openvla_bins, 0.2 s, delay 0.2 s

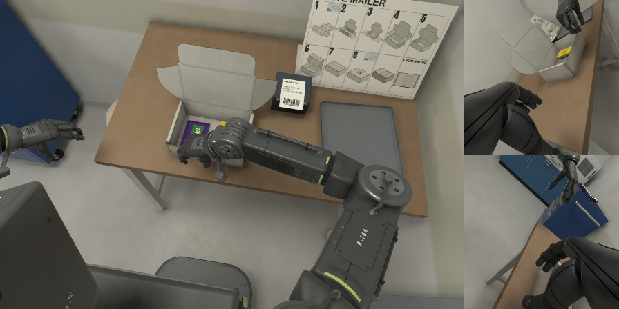R -97 20 780, -4 40 91, -96 -28 8, 42, tips 13 12 104, 20 67 105, 5 67 105, -8 34 55, -18 32 50. L -443 -22 772, 13 31 94, -80 60 -9, 81, tips 13 7 104, 17 -86 105, 4 -87 105, -11 -86 103, -23 -86 87. Base. Camera 1652, 1 -42 -91

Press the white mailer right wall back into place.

128 128 128 128 128 128 135 128 128 128 128 128 128 128 128 128 128 128 128 128 128 128 128 128 128 128 128 128 253 128 128 128 128 128 128 128 128 128 128 128 128 128 128 128 128 128 128
